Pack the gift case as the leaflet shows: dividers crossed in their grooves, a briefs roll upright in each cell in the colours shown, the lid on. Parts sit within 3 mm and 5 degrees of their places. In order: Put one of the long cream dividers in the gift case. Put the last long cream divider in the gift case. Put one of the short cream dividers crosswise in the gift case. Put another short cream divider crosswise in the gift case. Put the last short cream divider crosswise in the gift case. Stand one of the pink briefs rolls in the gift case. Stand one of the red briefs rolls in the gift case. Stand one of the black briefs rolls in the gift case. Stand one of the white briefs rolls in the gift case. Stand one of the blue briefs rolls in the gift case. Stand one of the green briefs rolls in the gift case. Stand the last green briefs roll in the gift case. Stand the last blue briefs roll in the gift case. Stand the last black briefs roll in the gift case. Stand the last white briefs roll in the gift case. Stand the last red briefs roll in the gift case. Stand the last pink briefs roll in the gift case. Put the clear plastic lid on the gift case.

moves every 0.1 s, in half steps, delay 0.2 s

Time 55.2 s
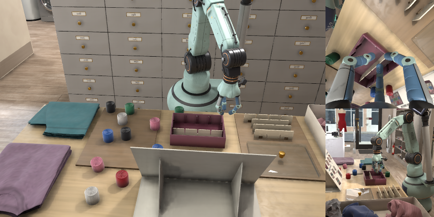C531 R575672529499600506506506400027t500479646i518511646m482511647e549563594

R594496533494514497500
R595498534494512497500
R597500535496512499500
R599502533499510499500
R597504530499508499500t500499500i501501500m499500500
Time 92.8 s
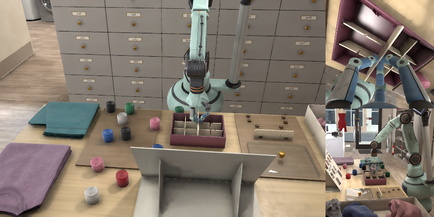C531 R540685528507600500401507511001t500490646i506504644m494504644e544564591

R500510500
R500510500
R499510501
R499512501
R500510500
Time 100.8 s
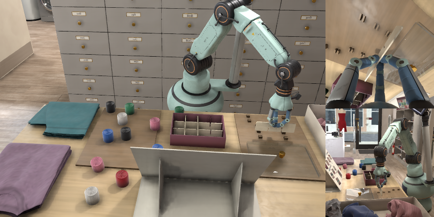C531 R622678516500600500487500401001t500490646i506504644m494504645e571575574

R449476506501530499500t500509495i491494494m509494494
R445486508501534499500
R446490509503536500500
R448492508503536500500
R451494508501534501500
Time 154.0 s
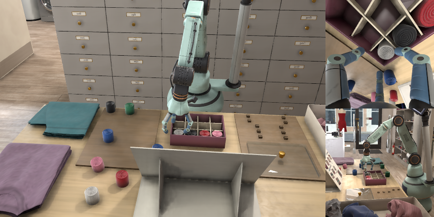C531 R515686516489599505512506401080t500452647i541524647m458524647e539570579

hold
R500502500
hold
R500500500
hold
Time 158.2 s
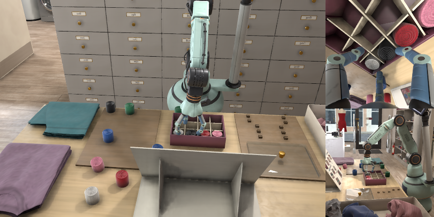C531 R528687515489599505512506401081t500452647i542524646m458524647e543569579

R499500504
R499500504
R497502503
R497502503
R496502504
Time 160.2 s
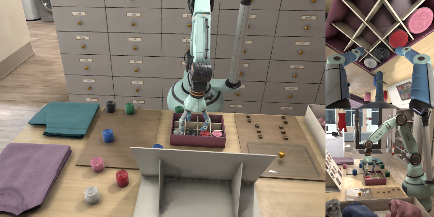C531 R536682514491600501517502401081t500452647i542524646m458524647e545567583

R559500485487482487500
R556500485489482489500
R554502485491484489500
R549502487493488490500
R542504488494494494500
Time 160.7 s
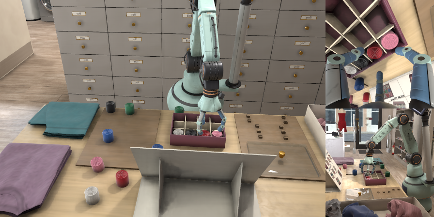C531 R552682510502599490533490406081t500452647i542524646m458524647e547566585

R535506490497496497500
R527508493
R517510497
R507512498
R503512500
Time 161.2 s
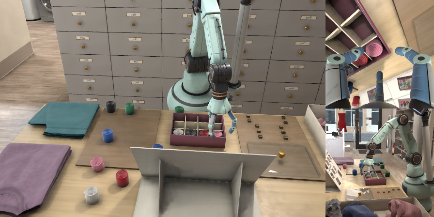C531 R561684507504599487536486408081t500452647i542524646m458524647e548567582

R500510500
R500508500
R500506500
R501504499
hold
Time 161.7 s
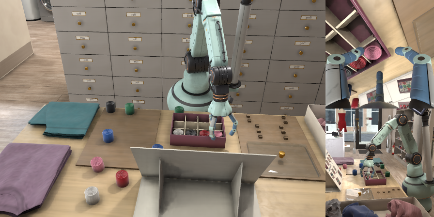C531 R561687507505599487536486408081t500452647i542524646m458524647e549568581

R500500497
R501500496
hold
R501500499
R501500499
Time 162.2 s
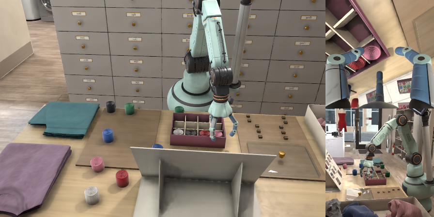C531 R561687506505599487536486408082t500451647i542524646m458524647e549569580

R503500497
R501500496
hold
hold
hold
R501496499
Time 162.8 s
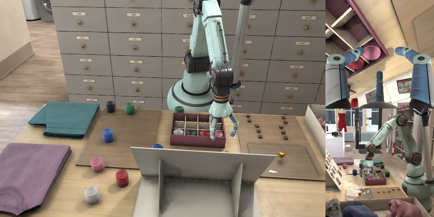C531 R562687506505599487536486408082t500451647i542524646m458524647e549569580

R501488499
R500476500
R500468500
R493472499500502500500
R482478493500504500500
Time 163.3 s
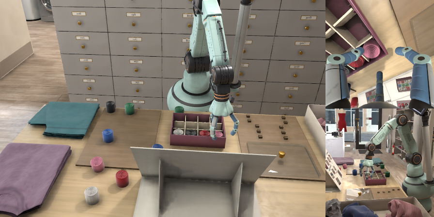C531 R562683506505599487536486408082t500451647i542524646m458524647e549567582

R465480491500510503500
R453480488500518503500t500501500i499499500m501500500
R445484485499524504500t500505499i494497499m506497499
R439488482500528506500t500503500i498499500m503499500
R436490483502532507500t500504500i495498500m505497500
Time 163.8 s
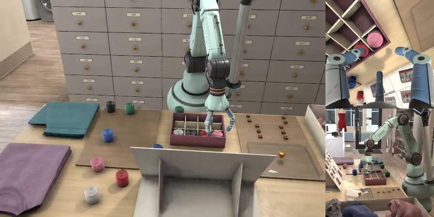C531 R553677503502599486526486404081t500452647i542524646m458524647e547567584

R436492483500534508500t500501500i499500500m501500500
R437494481500534508500
R439496482502534507500t500501500i500499500m501499500
R439498480502536507500t500504500i495497500m505497500
R442498480502534507500t500501500i500500501m500499500
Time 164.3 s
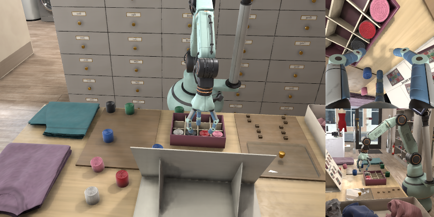C531 R534675498491599489493488401072t500456646i538522646m462522646e544569580

R440500481503534508500t500504500i495497500m505497500
R439500482503534508500t500499500i501501500m499501500
R435502481503534508500i501500500
R432502481503534506500t500499500m498501500
R430504483503532506500
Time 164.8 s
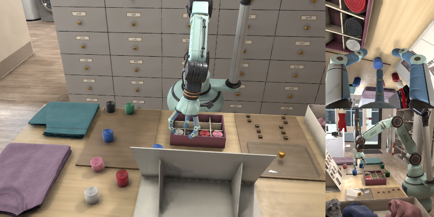C531 R518674493483598495465489407065t500459647i535520646m465520647e541573572

R432510484503530506500
R440526487503524506500
R453542491501514504500
R470550496501506501500
R483550500
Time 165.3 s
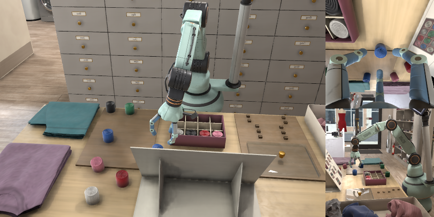C531 R501679490479598503442490419068t500458647i536521647m464521646e534581562

R489544500
R492538500
R494528500
R496520501
R499510501
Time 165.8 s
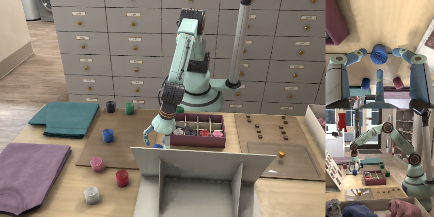C531 R496691489478598504441490420068t500458647i536521647m464521646e532585558

hold
hold
R500500500t500505500i495498500m504498500
hold
Rt500505500i495498500m504498500
Rt500505500i496497500m504498500
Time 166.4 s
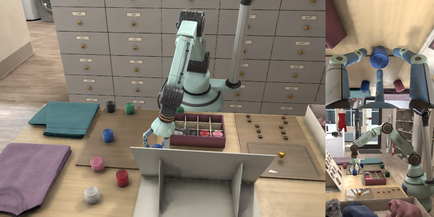C531 R496693489478598504441490420062t500462647i533520647m466520647e532586557

Rt500505500i496497500m504497500
Rt500505500i496497500m504497500
Rt500505500i495497500m504498500
Rt500505500i495497500m504498500
Rt500505500i495497500m504498500
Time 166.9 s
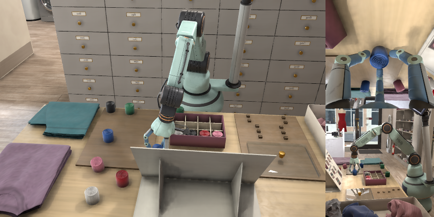C531 R496693489478598504441490420048t500469647i528516647m472516646e532586557

Rt500499500i499500500m504498500
Rt500502499i498499499m501499499
Rt500505498i493496497m505497498
Rt500510497i489493496m509495497
Rt500510497i488492495m511494496
hold
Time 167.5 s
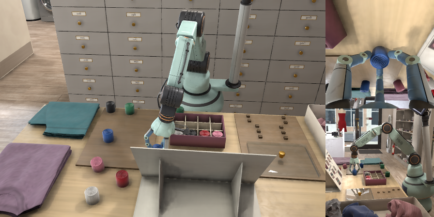C531 R496693489478598504441490420043t500471646i525515647m474515646e532586557

R500498500
R503490500
R506476500i489493496
R507460498
R507446498
R514436505500500497500
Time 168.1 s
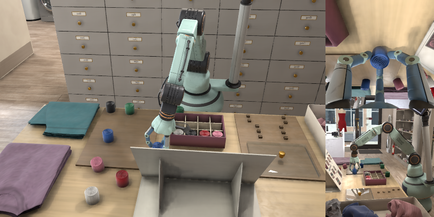C531 R497687489478598504441490420042t500471646i525514646m475515646e533584559

R526430514499500496500
R550444526498500493500
R573464540498500490500
R583480547500500489500
R584488548500500489500
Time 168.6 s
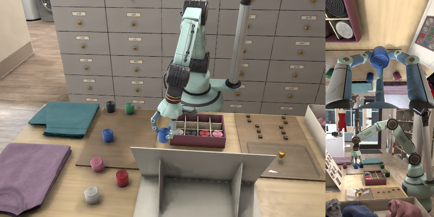C531 R510672496484599502441492420042t500471646i525514646m475515646e538575570

R587492551500498489500
R588494550500498489500
R591496550498500487500
R588500547498500487500
R581502548500500489500
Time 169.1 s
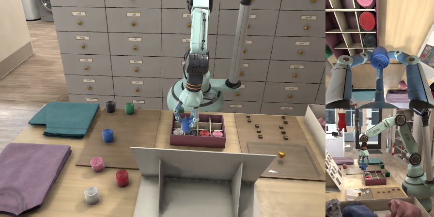C531 R532670508493600500441496419042t500471646i525514646m475515646e544567584

R577502547500500492500
R571506544501500493500
R567510540
R557514533500500497500
R548516528500500497500
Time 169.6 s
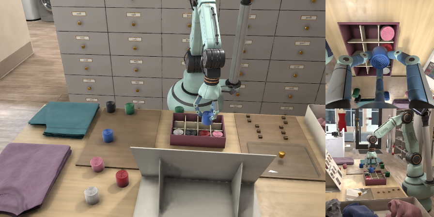C531 R553671521499600500441499419042t500471646i525514646m475514646e547563594

R536520521i489492496
R524524512
R511524505
R501522501
R499524501
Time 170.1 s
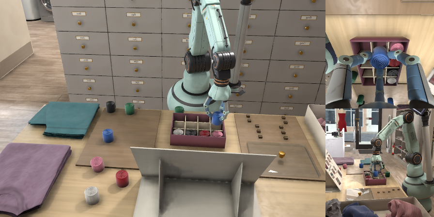C531 R562677525500600500441500419042t500471646i525514646m475514646e547563594

R499524501
R500524500
R500524500
R500520500
R500518500
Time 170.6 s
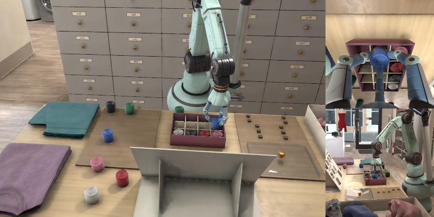C531 R562684526500600500441500419042t500471646i525514646m475514646e548564590

R500514500
R500510500
R500506500
hold
hold
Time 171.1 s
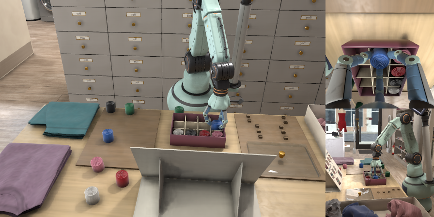C531 R562687526500600500441500419042t500471646i525514646m475514646e548565588

hold
Rt500505498i495496498m505497498
R500498500t500500501i499500500m501500500
R500494500t500498500i502501500m498501500
R500488500t500499500i501500500m499500500
R500484500t500498499i502501500m498501500
R500482500t500494500i505503500m495503500
R501488499t500486500i512507500m488507500
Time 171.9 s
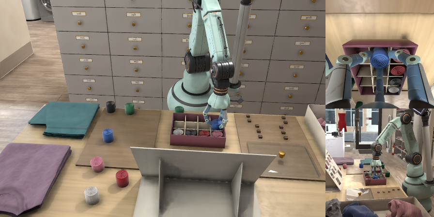C531 R562685526500600500441500419046t500469647i527515647m473515646e548565589

hold
R500500500
hold
hold
R503498503500502500500
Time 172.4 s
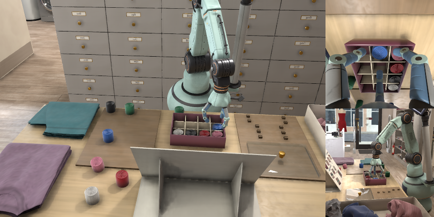C531 R562683526500600500441500419073t500455647i538522647m462522646e548564590

R506498506501504501500t500499500i501501500m499501500
R506498506504510501500
R506498503504518501500t500498500i502501500m498501500
R506500503506522503500
R507500504509524503500t500498500i502501500m498501500
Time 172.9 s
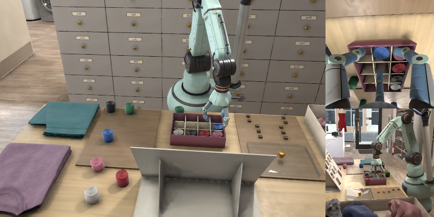C531 R563683527499600502435501424075t500454647i539523647m461523646e548564590

R507500504510526501500
R504500504508528500500t500498500
R503500503507526501500t500499500i501501500
R504500504507524501500t500499500i501501500m499501500
R506502506508524500500
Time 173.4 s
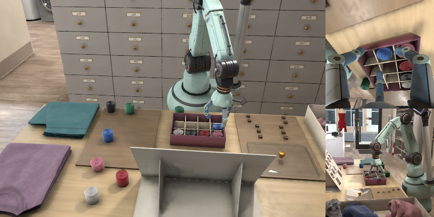C531 R564683528499599511417505444079t500452647i541524647m459523646e549566587

R504502504508520500500
R503500503506516500500
R504502501504514499500
R504504504503510500500
R504506504503506500500
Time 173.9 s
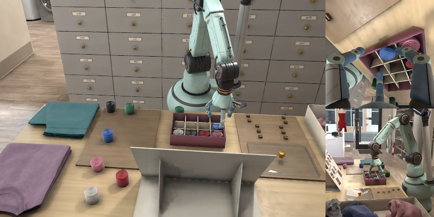C531 R566683529502599517409508460081t500452647i542524647m458524646e549567585

R501508504
R500510503
R500510500
R501510499
hold
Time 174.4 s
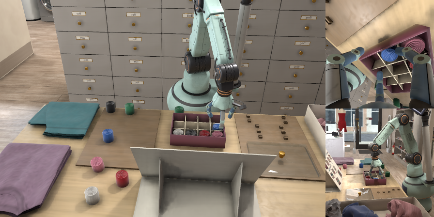C531 R566685530502598518408509461081t500452647i542524647m458524646e550567583

R500504500
hold
R500500503
R499500504
R499500504
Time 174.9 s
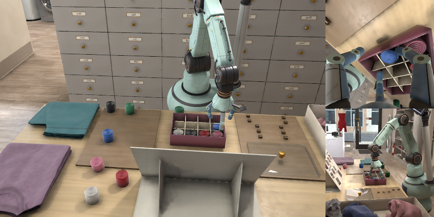C531 R566687530502598517408509461081t500452647i542524647m458524646e550567583

R499500504
R499500504
R499500504
hold
hold
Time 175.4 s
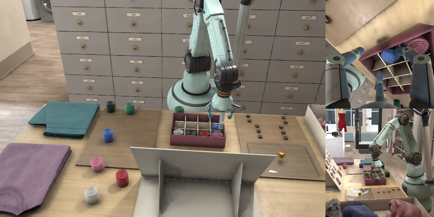C531 R566687531502598517408509461081t500452647i542524647m458524646e550567583

hold
R500500503
hold
hold
hold
R500494500
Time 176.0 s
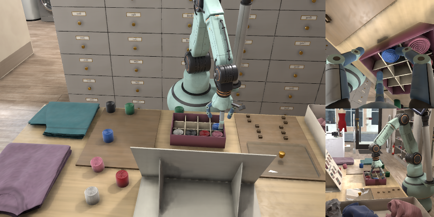C531 R566686531502598517408509461081t500452647i542525647m458524646e550567584

R500486503
R503484511
R505486521
R505492530
R505498535
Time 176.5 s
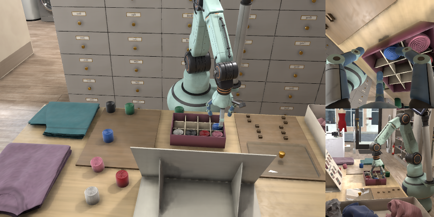C531 R566683534502598517408509461081t500452647i542525647m458524646e549565587

R503502534
R503502531
R503504523
R504506515
R503508508
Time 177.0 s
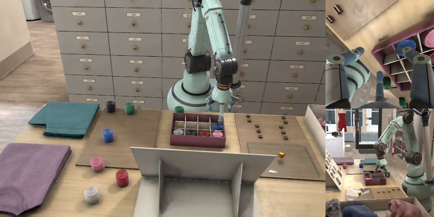C531 R567684542502598517408509461081t500452647i542525647m458524646e548563593

R500510503
R500510500
R499508499
R500506500
hold
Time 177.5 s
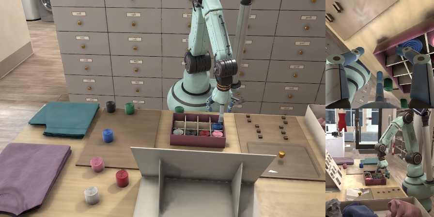C531 R568686543502598518408509461081t500452647i542525647m458524646e548564592

R501500499
R500500494
hold
R499502496i501500500
R499502496
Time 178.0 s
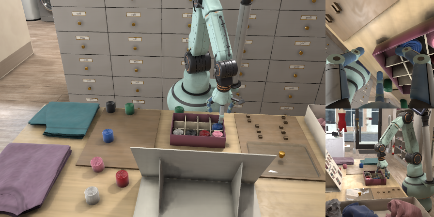C531 R568686543502598518408509461080t500452647i541524647m458524646e549564592

R497500494
Ri503501500
R500502497i502501500
R500502497
hold
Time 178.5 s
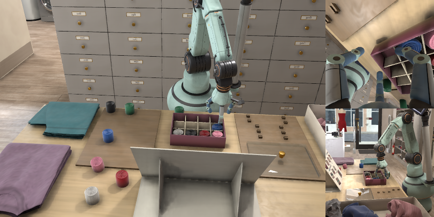C531 R567687542502598517408509461080t500452647i541523646m458524646e549564591

Ri503502500
R499500499i503502501
hold
hold
R500496500i502502500
